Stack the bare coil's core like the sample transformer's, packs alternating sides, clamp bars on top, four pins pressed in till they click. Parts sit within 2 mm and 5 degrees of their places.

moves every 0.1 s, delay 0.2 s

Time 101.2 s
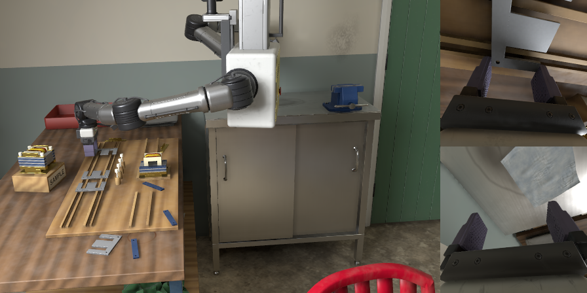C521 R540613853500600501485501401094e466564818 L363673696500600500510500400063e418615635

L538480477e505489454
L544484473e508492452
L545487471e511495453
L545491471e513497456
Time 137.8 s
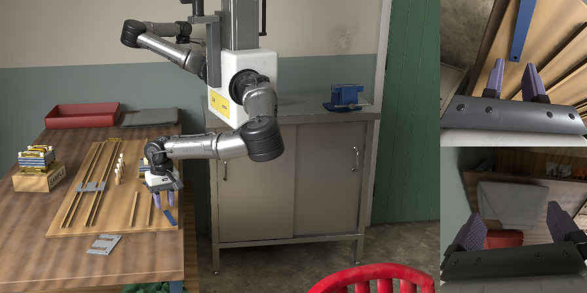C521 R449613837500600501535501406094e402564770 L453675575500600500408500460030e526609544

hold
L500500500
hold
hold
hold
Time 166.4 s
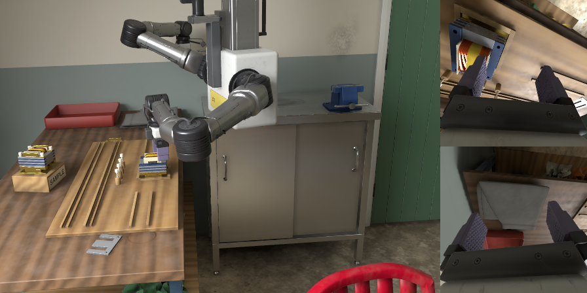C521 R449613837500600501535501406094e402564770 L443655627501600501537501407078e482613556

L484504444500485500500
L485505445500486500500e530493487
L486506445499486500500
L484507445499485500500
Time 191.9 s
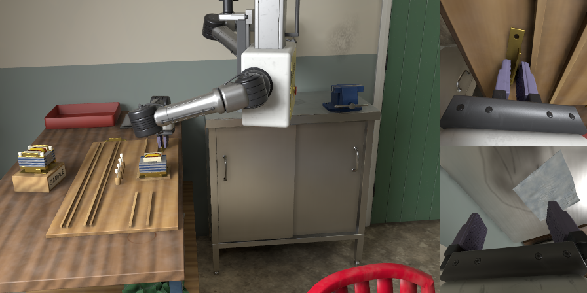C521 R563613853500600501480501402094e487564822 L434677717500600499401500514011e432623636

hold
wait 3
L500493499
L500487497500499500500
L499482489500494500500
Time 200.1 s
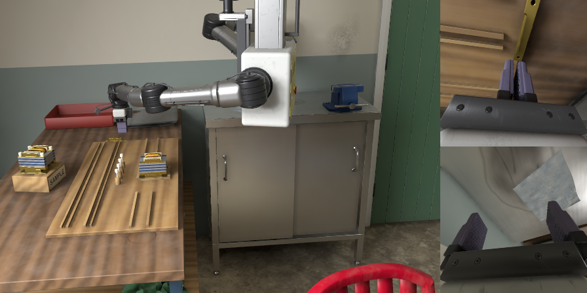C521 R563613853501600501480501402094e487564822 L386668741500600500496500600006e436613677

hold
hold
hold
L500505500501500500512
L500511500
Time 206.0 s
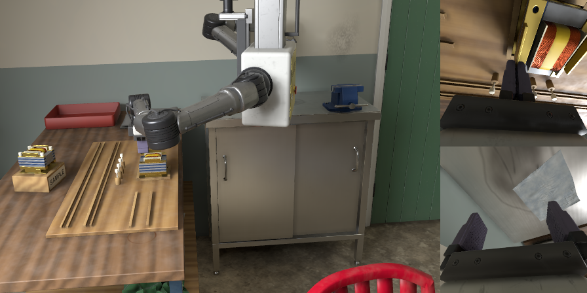C521 R563613853500600501480501402094e487564822 L424660658500600500509500400002e453613581

L499505498
hold
hold
hold
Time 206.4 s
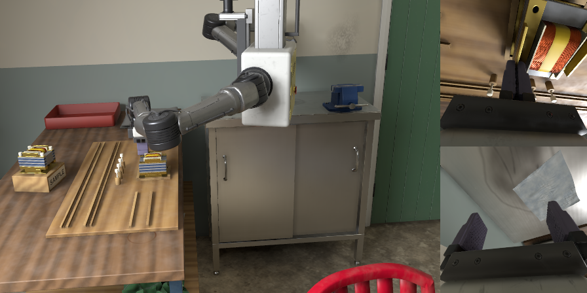C521 R563613853500600501480501402094e487564822 L424662657500600500509500400002e454614581

L500501500500500500514
L500501500500500500506
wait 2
L500500500
hold
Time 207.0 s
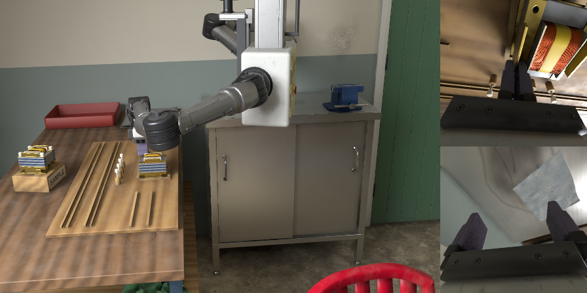C521 R563613853500600501480501402094e487564822 L423662657500600500509500400009e454614581

L500495500
L500489500
L496484500
L489482498
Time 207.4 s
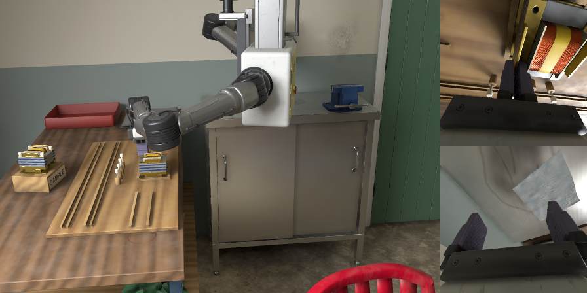C521 R563613853500600501480501402094e487564822 L424662657500600500509500400006e454614581

L477485495
L464492491
L457498489
L457503490
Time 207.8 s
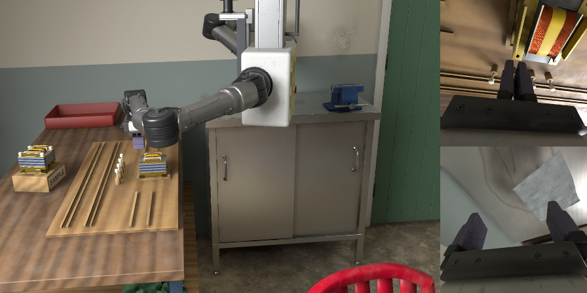C521 R563613853500600501480501402094e487564822 L419655656500600500509500400006e453611581

L465507492
L476509494
L487508497
L495504499
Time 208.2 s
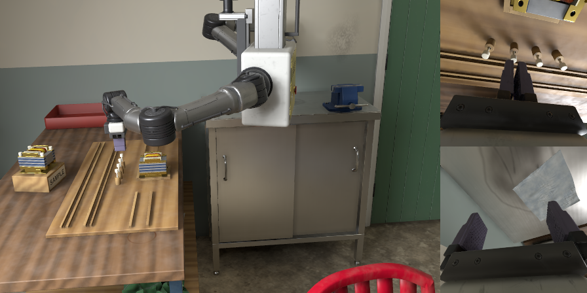C521 R563613853500600501480501402094e487564822 L401656651501600500509500400006e449612585

hold
hold
L500505501499499500520
L500511502498500500500e497500504
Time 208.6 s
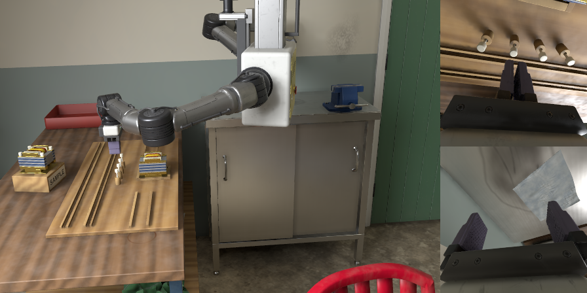C521 R563613853500600501480501402094e487564822 L399658651501600500509500400006e449613586

L500514502497500500500
L500513502497500500500
L500513501
L500512501
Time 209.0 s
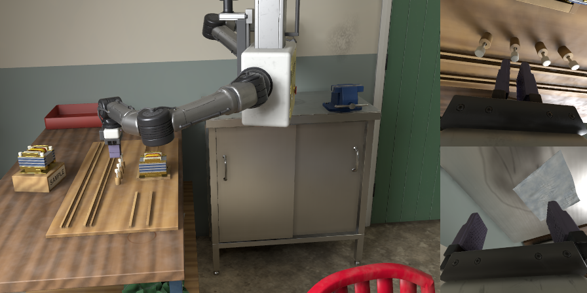C521 R563613853500600501480501402094e487564822 L399662651501600497509497400019e448613587

L500507500
hold
L500500499
hold
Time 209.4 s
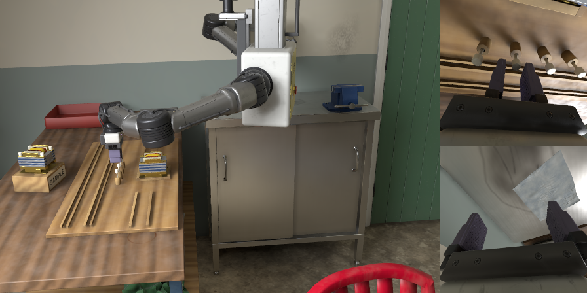C521 R563613853500600501480501402094e487564822 L399666651501600496509496401026e448615588

hold
hold
L500500500500500500474
hold
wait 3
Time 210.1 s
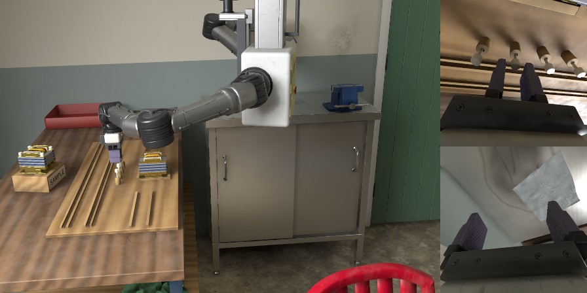C521 R563613853500600501480501402094e487564822 L399666651501600496509496401026e448615588

hold
hold
hold
hold
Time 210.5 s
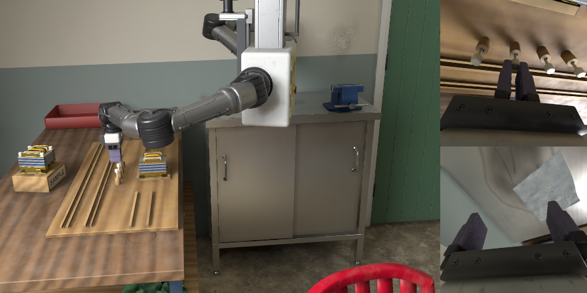C521 R563613853500600501480501402094e487564822 L399666651501600496509496401010e448615588

hold
L500493501
L500486501
L500480502
L502478502
L509478502
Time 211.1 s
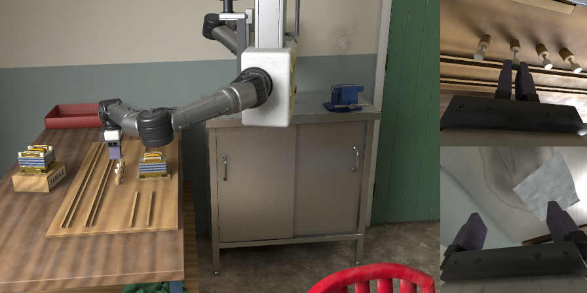C521 R563613853500600501480501402094e487564822 L399661651501600496509496401010e448613588

L518478501501500500500
L528477502
L533476503502500500500
L533479504
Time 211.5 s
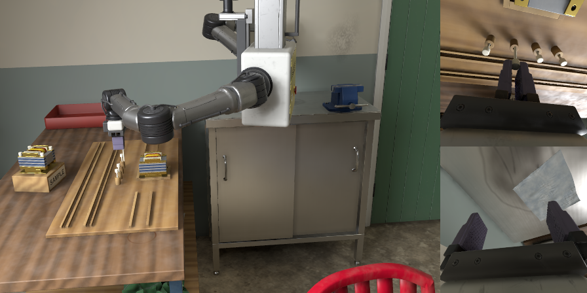C521 R563613853500600501480501402094e487564822 L406652652500600497509497400010e450610585

L530484503
L522493503501500499500
L514500502e504496494
L507508501e502500498
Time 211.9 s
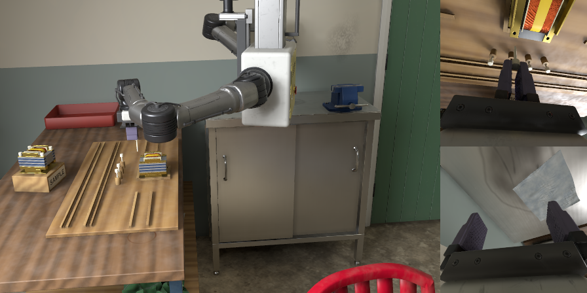C521 R563613853500600501480501402094e487564822 L418645654500600499509499400010e453608581

L502511501
L500509501
hold
hold
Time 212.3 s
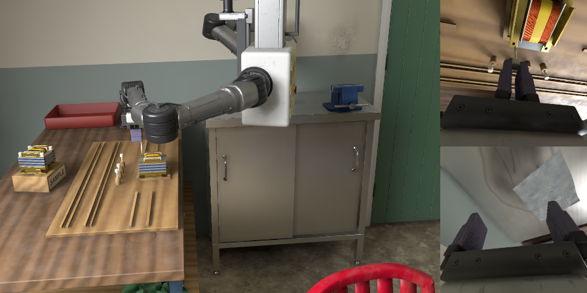C521 R563613853500600501480501402094e487564822 L419648654501600499509499400010e453608580

hold
L500501500
L500503501501500501500
L500505501
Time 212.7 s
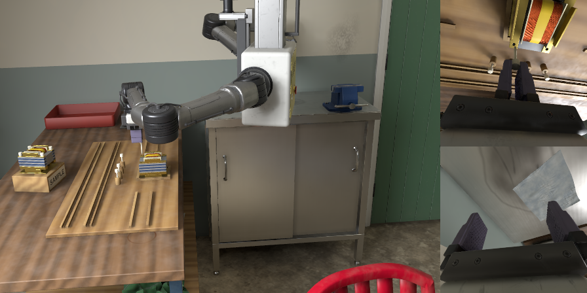C521 R563613853500600501480501402094e487564822 L419649654501600499509499400010e453608580

L499505500
L499504500
L499504500
L500504500
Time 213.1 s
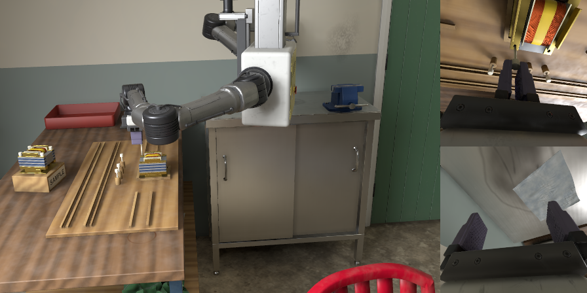C521 R563613853500600501480501402094e487564822 L419650654500600500509500400010e453609580

L501505500
L501506500
L501509500
L501511500
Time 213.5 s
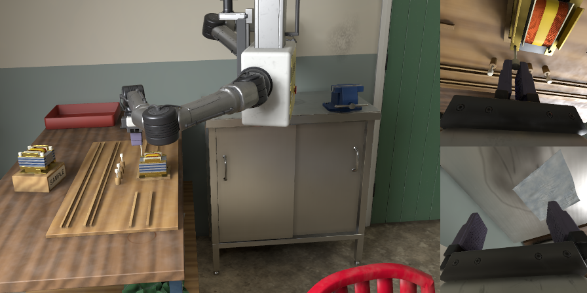C521 R563613853500600501480501402094e487564822 L419651655500600500509500400010e453610580

L501500500
hold
hold
hold
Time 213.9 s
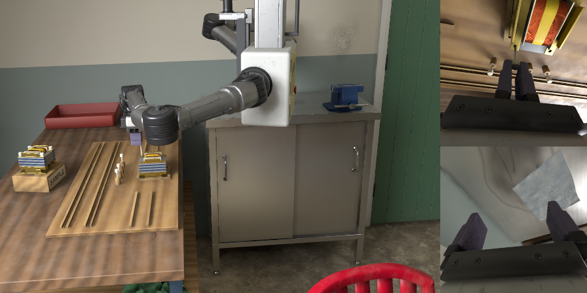C521 R563613853500600501480501402094e487564822 L419651655500600500509500400010e453610580

hold
hold
L501497500
L501494500
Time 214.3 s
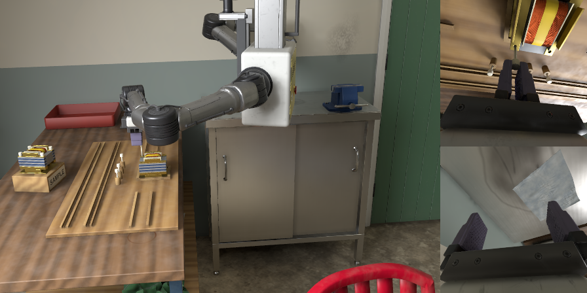C521 R563613853500600501480501402094e487564822 L419651654500600500509500400010e453610580

L500492500
L499493499
L499495500
L500498500
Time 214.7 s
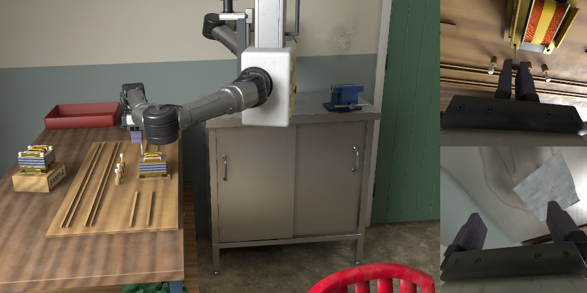C521 R563613853500600501480501402094e487564822 L419649654500600500509500400010e453609580

hold
hold
L500502500
L500504500501500500500
L501505501
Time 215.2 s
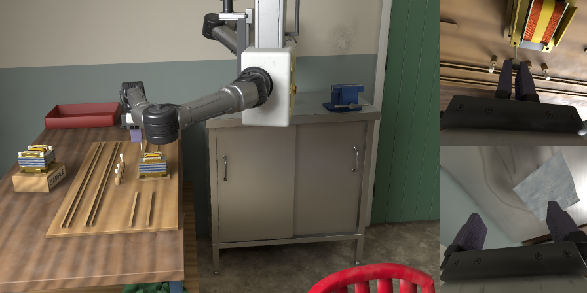C521 R563613853500600501480501402094e487564822 L419648654500600500509500400010e453609580

L501505500501500500500
L501505500
L500505500
L500505500
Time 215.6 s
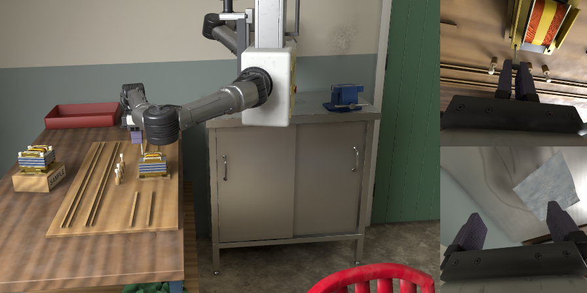C521 R563613853500600501480501402094e487564822 L420650655500600501509501400010e454610580

L500505500
L500505499
L500505500
L500506500
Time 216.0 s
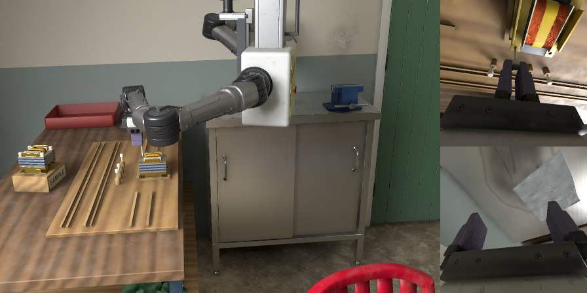C521 R563613853500600501480501402094e487564822 L420652655500600501509502400010e454610580

L500506501
L500506500
L500506500
L501507500
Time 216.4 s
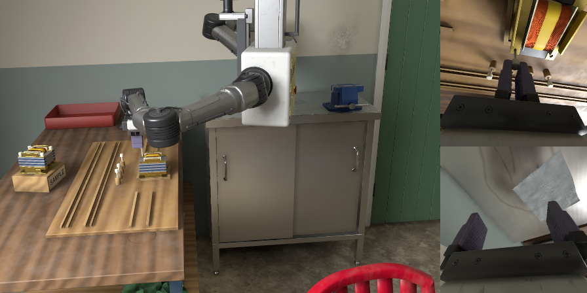C521 R563613853500600501480501402094e487564822 L420654655500600501509501400010e454611580

L501508500
L501508500
L501508500
L501509500
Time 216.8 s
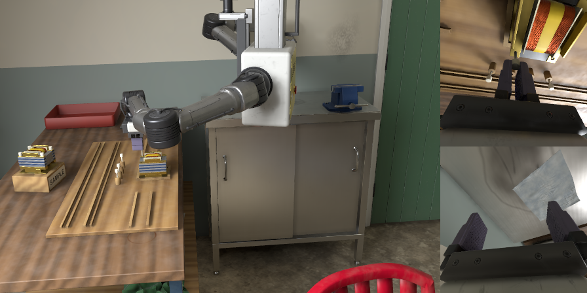C521 R563613853500600501480501402094e487564822 L420656655500600501509502400010e454612580

L501510500
L501510500
L501509500
L501510500
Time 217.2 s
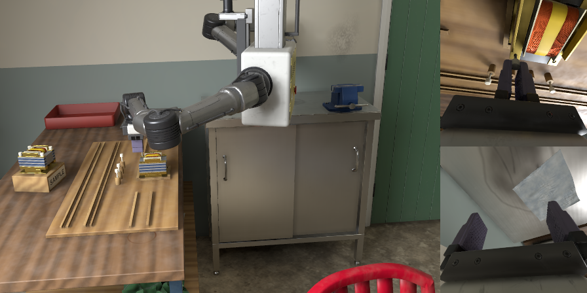C521 R563613853500600501480501402094e487564822 L419658654500600502509502400010e455613580

L501510500
L501510500
L501510500
L501509500
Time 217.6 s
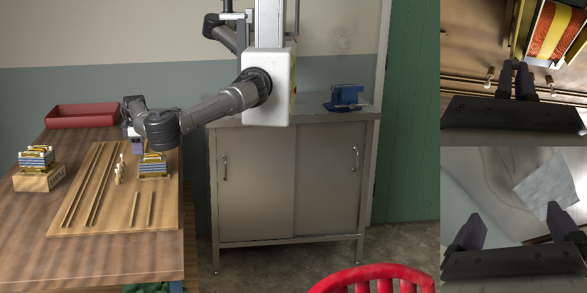C521 R563613853500600501480501402094e487564822 L419661654500600502509502400010e455614580

L501507500
hold
hold
L501503500500500500516
L501500500
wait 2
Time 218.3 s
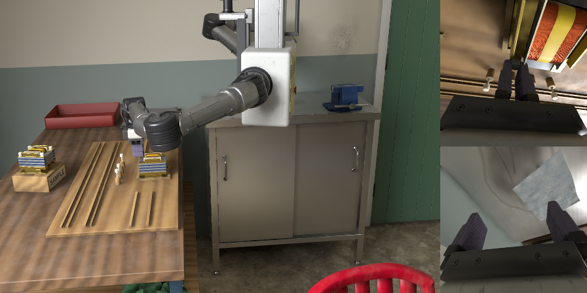C521 R563613853500600501480501402094e487564822 L419662654500600502509502400010e455615580

hold
L500498499
L499491500
L498484499
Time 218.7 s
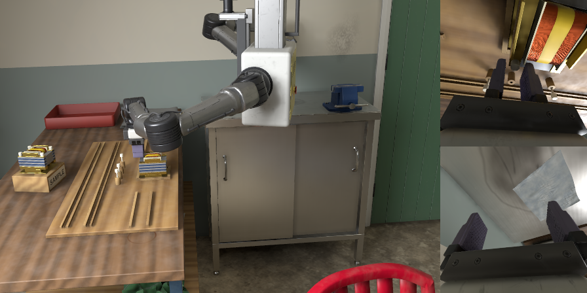C521 R563613853500600501480501402094e487564822 L420662654500600502509502400026e455615580

L494480496
L488482490
L476488481499500500500e502490496
L467496474
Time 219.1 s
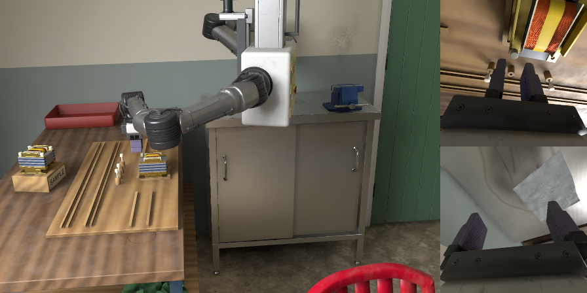C521 R563613853500600501480501402094e487564822 L417655653500600502509502400026e455612579

L465503472
L469508474499500500500
L476510481
L485510488
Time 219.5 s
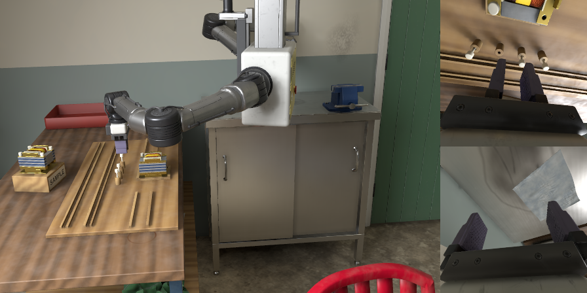C521 R563613853500600501480501402094e487564822 L404655642500600501509501400026e456610578

L493507495
hold
hold
hold
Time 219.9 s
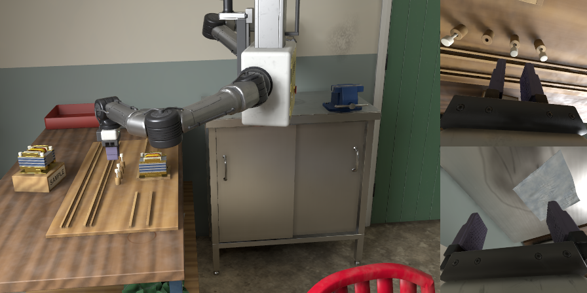C521 R563613853500600501480501402094e487564822 L400658638500600500509500400026e456611578

L500508501
L500515501
L500519500
L500517499499500500500
L500511499
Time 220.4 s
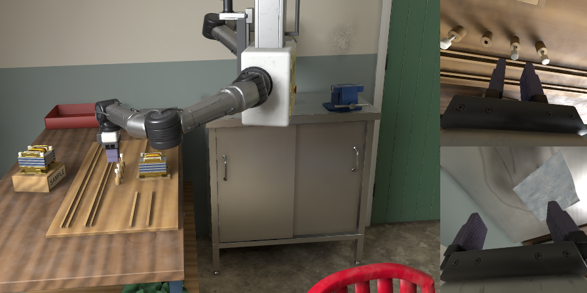C521 R563613853500600501480501402094e487564822 L400662639500600500509500400026e456613578

L500504500
hold
hold
L500500500500500500474
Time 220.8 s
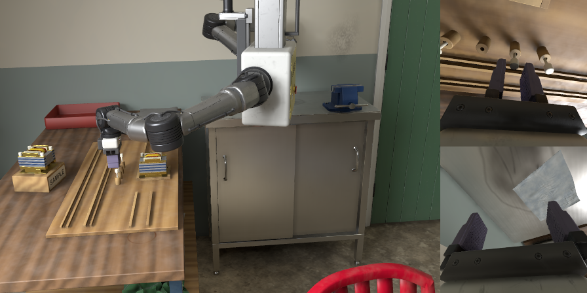C521 R563613853500600501480501402094e487564822 L400666638500600499509499400026e456614579

hold
hold
hold
hold
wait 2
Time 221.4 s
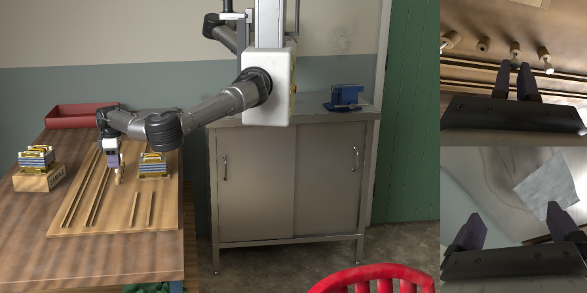C521 R563613853500600501480501402094e487564822 L400666638500600499509499400011e456614579

hold
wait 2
L500493500
L500486500
L500479500
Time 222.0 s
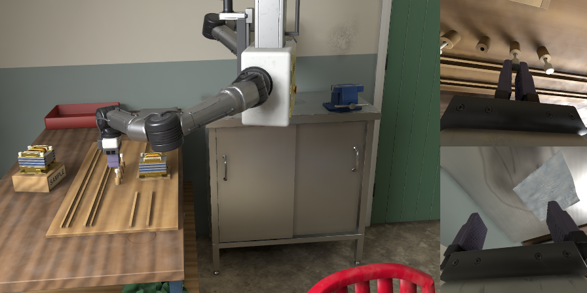C521 R563613853500600501480501402094e487564822 L400666638500600499509499400010e456614579

L503478500
L510478500
L519478500e507489491
L529477499e512488486
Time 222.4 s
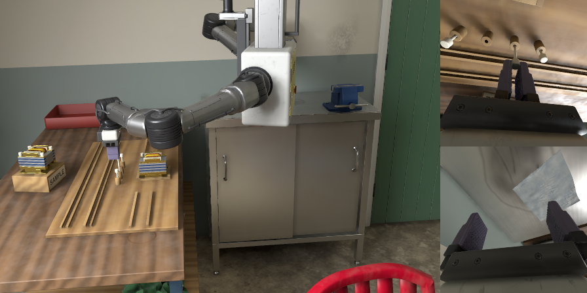C521 R563613853500600501480501402094e487564822 L401657638500600499509499400010e456612578

L535475498e514488485
L534478498e514492486
L530484499e511493490
L522493500
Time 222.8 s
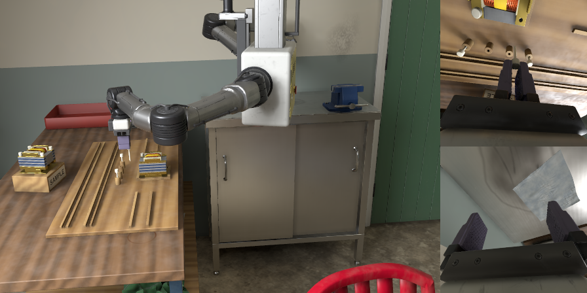C521 R563613853500600501480501402094e487564822 L415646638500600499509499400010e462606572

L514500501
L507507501
L502511501
L500509500
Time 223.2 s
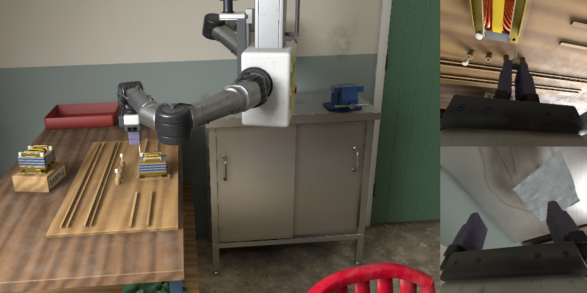C521 R563613853500600501480501402094e487564822 L421646638500600499509499400010e464606570

hold
hold
hold
L499501500
L499503500501500502500
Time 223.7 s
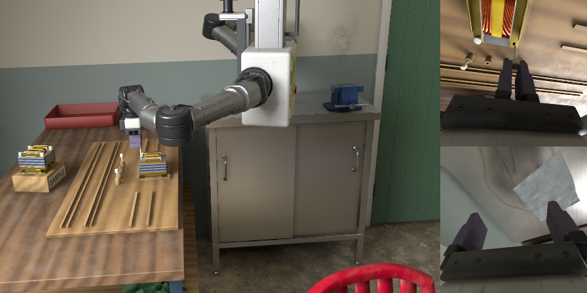C521 R563613853500600501480501402094e487564822 L421648638500600499509499400010e465607570

L500505501
L501505501
L500505501
L499504500
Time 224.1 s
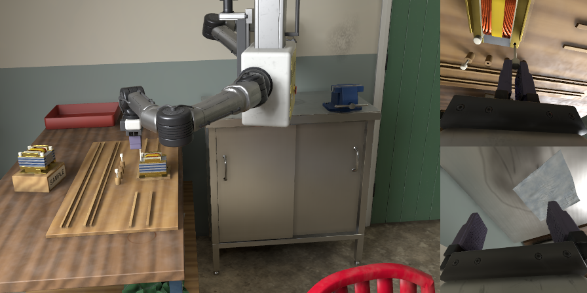C521 R563613853500600501480501402094e487564822 L421649639499600500509500400010e465607569

L499505500
L500506499
L500506500
L500505500500500501500
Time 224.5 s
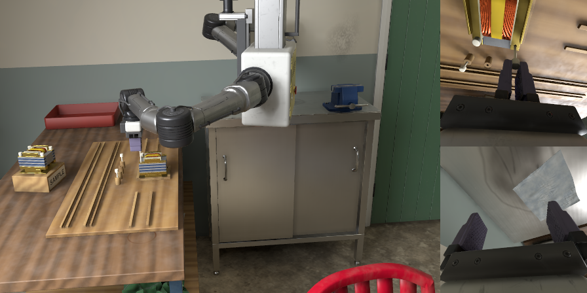C521 R563613853500600501480501402094e487564822 L421651639499600500509500400010e465608569

L500505501
L500506500
L500506500
L500506500
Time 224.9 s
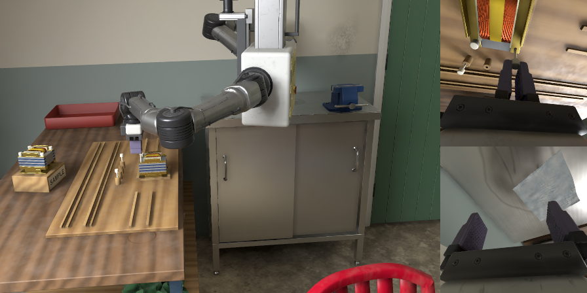C521 R563613853500600501480501402094e487564822 L421654639498600500509500400010e465609569

L500506501
L499507500
L500507500
L500507500
